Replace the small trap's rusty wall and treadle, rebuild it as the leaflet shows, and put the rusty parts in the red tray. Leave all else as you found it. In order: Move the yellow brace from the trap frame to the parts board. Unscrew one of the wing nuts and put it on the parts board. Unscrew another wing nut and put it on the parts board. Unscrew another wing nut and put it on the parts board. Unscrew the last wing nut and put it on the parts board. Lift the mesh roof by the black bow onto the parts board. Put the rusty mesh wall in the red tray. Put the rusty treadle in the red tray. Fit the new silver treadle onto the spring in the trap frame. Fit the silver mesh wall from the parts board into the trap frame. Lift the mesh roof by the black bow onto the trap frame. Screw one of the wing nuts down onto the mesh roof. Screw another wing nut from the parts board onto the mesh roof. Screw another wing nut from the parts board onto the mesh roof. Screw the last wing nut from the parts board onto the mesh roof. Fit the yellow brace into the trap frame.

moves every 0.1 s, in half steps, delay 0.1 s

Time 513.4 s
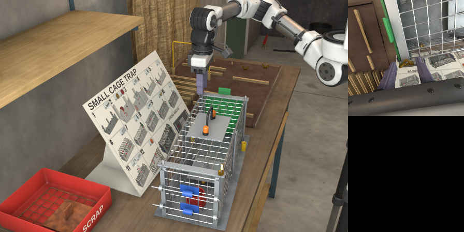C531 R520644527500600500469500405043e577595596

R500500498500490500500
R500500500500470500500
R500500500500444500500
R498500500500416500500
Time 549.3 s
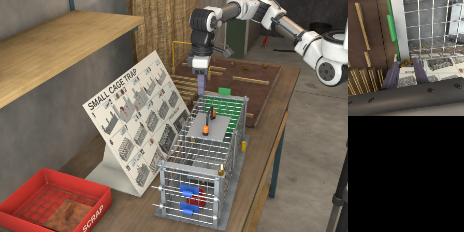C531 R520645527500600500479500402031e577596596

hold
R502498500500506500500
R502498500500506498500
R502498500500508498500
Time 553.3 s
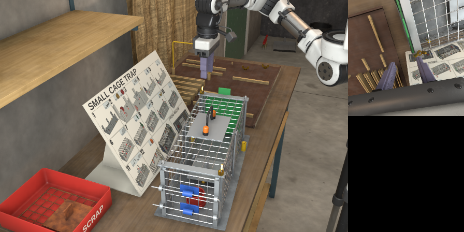C531 R525634538500600500463500407046e587592601

R541506578500462500500
R541506578500462500500
R541504580502464498500e572518532
R541504578502464498500e577504526
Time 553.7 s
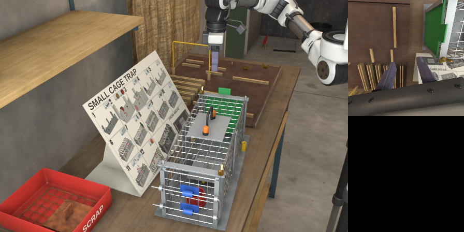C531 R534635553499600499489499401046e600599611

R541502578502462500500e585492519
R541502578500462500500e584498517
R543504578500462500500e585494509
R543508578500464500500e581504509
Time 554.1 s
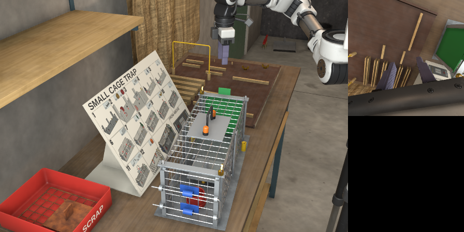C531 R542636569500600500516500401046e617600615

R541514582500464500500e579504504
R539518584500466500500e575506502
R538524590500468500500e568514501
R536528593500470500500e568508497
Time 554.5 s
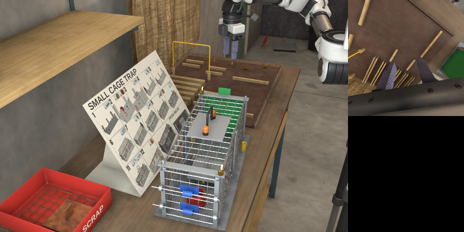C531 R551638586500600499540500408046e634601616

R536534595502470500500
R536534591502470500500e554522496
R536536591500468500500e551508492
R536536595500468500500
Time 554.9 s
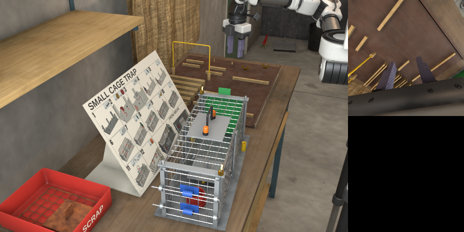C531 R559645604500600500559500419046e647605615

R535534597502470500500
R532534595502470500500
R534534591502470500500
R536532589500470500500
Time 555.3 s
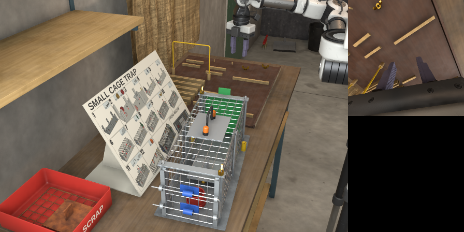C531 R566652624500600500575500434046e654609615

R536534589500468500500
R536536591500468500500
R536542587502474500500
R533550581502482500500
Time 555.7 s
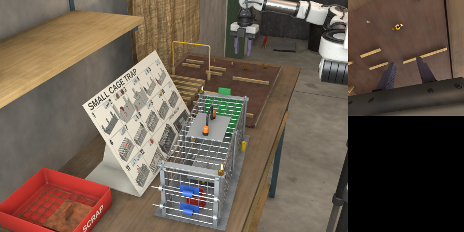C531 R573659642500600499588500452046e658615615

R525558564502490500500
R519564544
R511556523
R505542510
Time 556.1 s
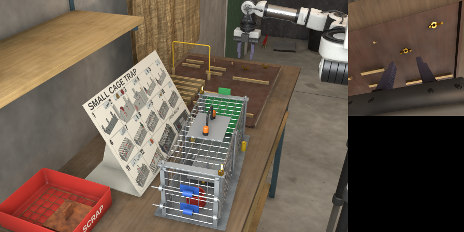C531 R579671656500600499592500460046e659622615

R502522502
hold
hold
hold
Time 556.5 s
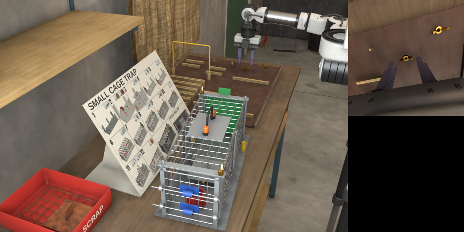C531 R580676657500600500592500460046e660624615

R498504500
R498508500500498500500
R500514498
R502518498500496500500
R502522500
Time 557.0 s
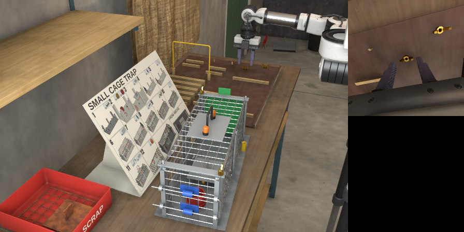C531 R580678657500600500592500461046e660625615

R502522500
R500516500
R500510500
hold
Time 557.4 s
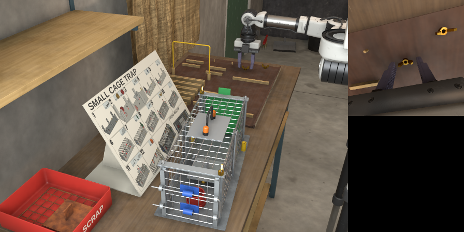C531 R580682657500600500592500462046e660627615

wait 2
R500500500500500500460
R500500500500500500460
R500500500500500500460
hold
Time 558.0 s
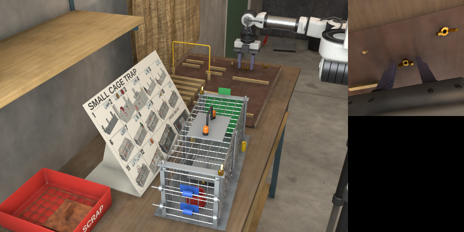C531 R580682657500600500592500462046e660627615

R500500500500500500468
hold
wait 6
R500478500
R500454498
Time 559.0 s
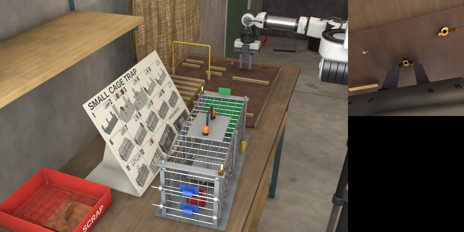C531 R580682657500600500592500462031e660627615

R497428488500498500500
R493418473500494500500
R484424447500482500500
R478440424500472500500
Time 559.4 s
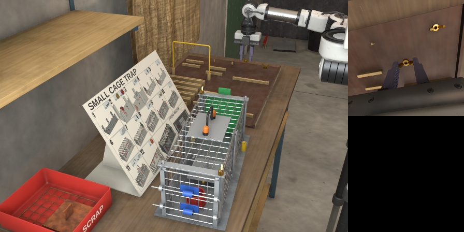C531 R580670654500600500593500463031e660621614

R474452410500468500500
R472456407498470500500
R470458407498470500500e491452495
R468458407498470500500
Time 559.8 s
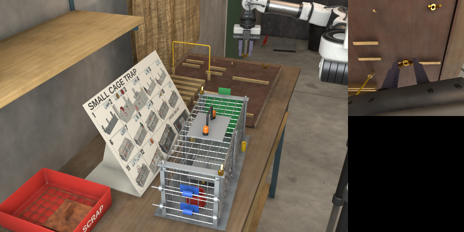C531 R574659637500600501599500483031e661615614

R470458407498468500500
R470458405498468500500e474470501
R472458405500470500500
R472458405500470500500
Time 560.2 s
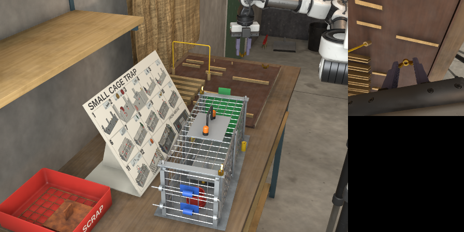C531 R568650618500600500600500505031e657607613

R472458405498470500500
R472456407498470500500
R472456407500470500500
R472458408500468500500
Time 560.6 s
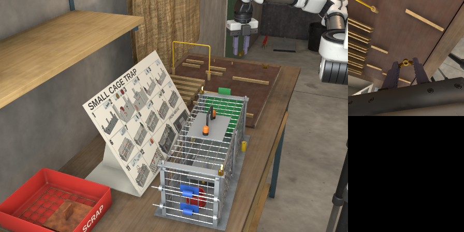C531 R562641599500600500597500526031e649601614

R470458409498468498500
R470458409498470498500
R468460407500470500500e430464489
R468466405500470502500e423478490
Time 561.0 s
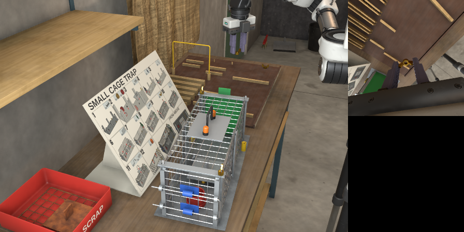C531 R556632580500600500588500547031e637595614

R465476401498470500500
R463484399498468500500
R461492400500468500500
R461496398500470500500
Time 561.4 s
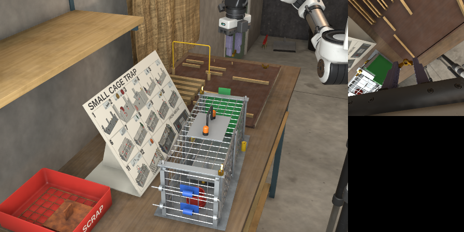C531 R548627560500600500576500565031e619590611

R459500398498470500500
R459500400498470500500
R459498402500470502500e401496456
R457496402500470502500
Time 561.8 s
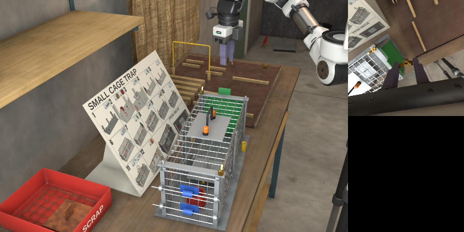C531 R540626539500600500560500580031e599587604

R457498400498470500500
R457498402498470500500e405510436
R457496402500470502500e402524432
R457496402500470502500
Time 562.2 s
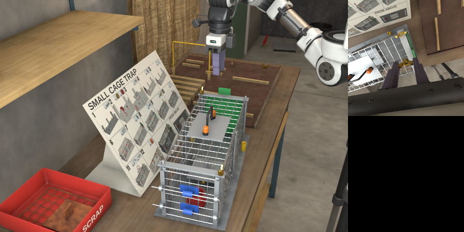C531 R531626519500600500542500591031e579587593

R459498402500470500500
R459498402500470500500
R459496402498470500500
R457496404498470502500
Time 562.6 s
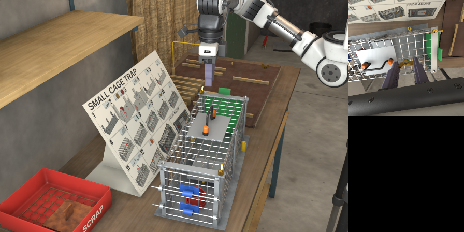C531 R522625499501600500521500598031e562589576

R459496404500470502500
R459496402500470502500
R459500402498470502500
R457504404498470502500
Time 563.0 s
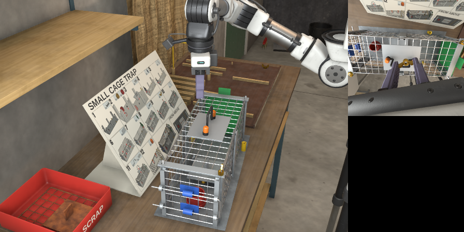C531 R514624479501600500500500600031e552590557

R455506404500472500500
R453508404500474500500
R449512405500478502500
R448516407498480502500e501506381
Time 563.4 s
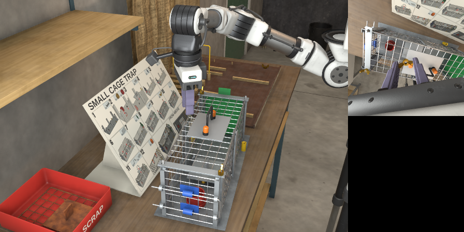C531 R505625459501600500480500598031e546593535

R444520410498482502500
R444526414498482502500
R454542433500486502500
R469554453500490502500
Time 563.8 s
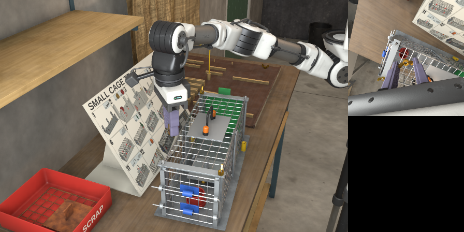C531 R494629440501600500467501594031e547596508

R482550478
R491540495
R498524502
hold
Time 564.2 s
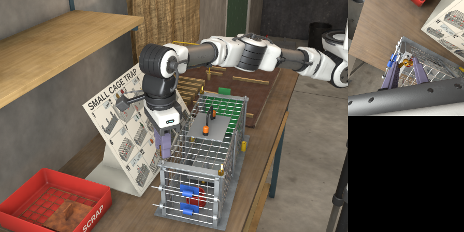C531 R490639434500600500462500593031e548602499

hold
hold
hold
R498502502
R498506502
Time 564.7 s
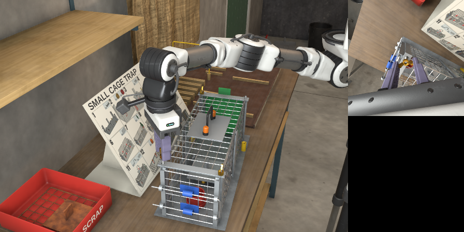C531 R490640434500600500463500593031e548602500

R500508502
R502508500
R500506500
R500506500
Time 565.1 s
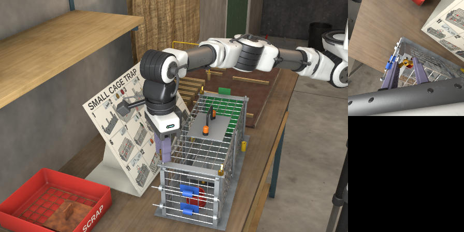C531 R490642434500600500462500593031e547603501

R498508500
R500508502
R500508502
R500506500
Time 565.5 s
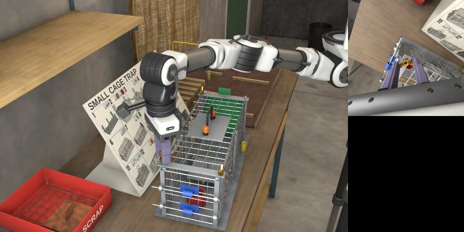C531 R490643435500600500463500593031e547603502

R500506500
R500504500
hold
hold
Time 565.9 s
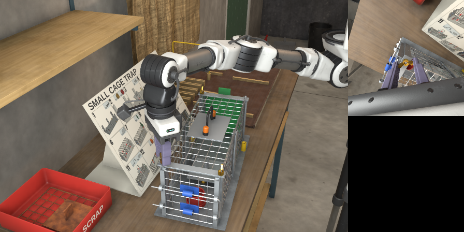C531 R490644435500600500462500593031e546604503

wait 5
R500500500500522500500
R500502500500546500500
R500502500500570500500
R500502500500586500500
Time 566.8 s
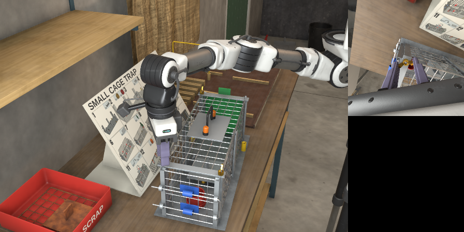C531 R490644435500600500483500598031e546604503

R500502500500594500500
R500502500500598500500
R500502500500598500500
R500502500500598500500
